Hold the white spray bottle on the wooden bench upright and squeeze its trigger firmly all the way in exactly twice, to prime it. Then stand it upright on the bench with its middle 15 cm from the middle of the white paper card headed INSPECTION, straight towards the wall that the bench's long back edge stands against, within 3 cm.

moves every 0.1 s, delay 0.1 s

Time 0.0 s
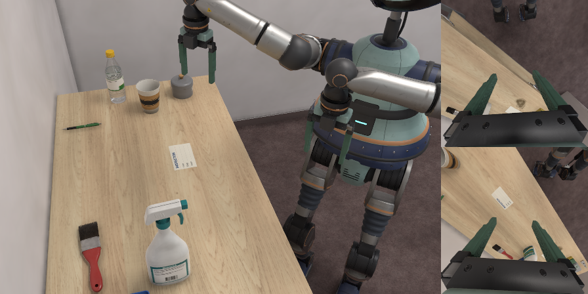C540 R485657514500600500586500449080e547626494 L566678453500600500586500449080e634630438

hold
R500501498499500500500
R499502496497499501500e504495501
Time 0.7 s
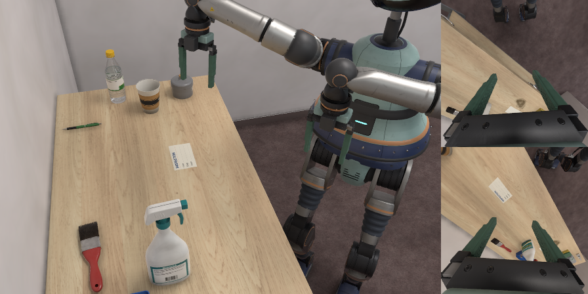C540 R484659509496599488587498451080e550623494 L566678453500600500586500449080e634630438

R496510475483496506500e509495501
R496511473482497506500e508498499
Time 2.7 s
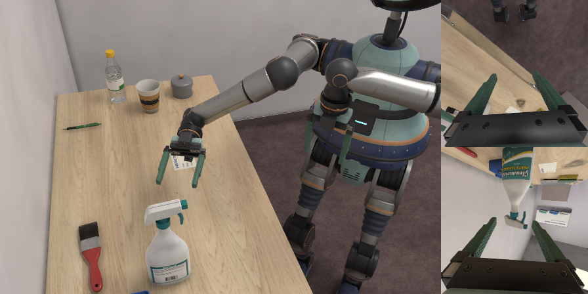C540 R472691434486507401599498486080e538643491 L566678453500600500586500449080e634630438

R497513470494499502500
R498509482497500501500
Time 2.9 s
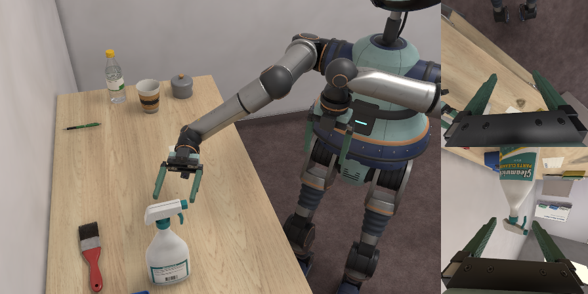C540 R471694427487502401599499487080e535649491 L566678453500600500586500449080e634630438

R500504491499500501500
R500501497
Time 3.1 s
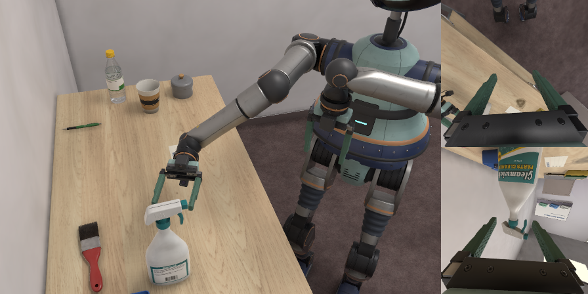C540 R471695426487501401599499487080e535650491 L566678453500600500586500449080e634630438

R500500499
hold
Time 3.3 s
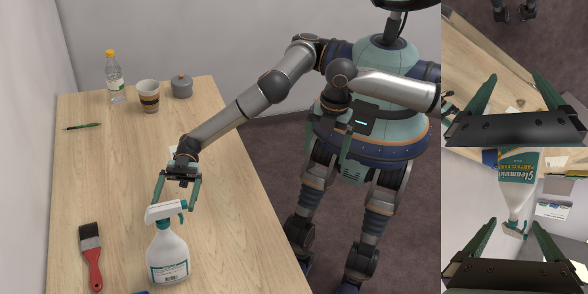C540 R471695425487501401599500487080e535651491 L566678453500600500586500449080e634630438

R500500500500500500466
R500500497
R499500493
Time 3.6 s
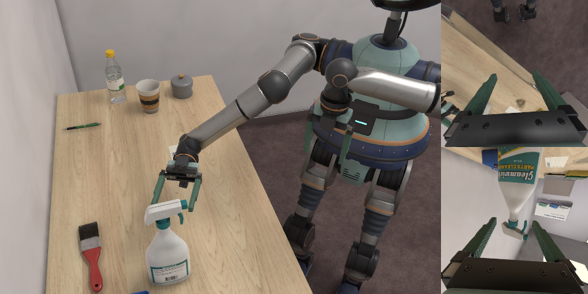C540 R471695425487501401599500487076e535651491 L566678453500600500586500449080e634630438

R498500486
R495500477
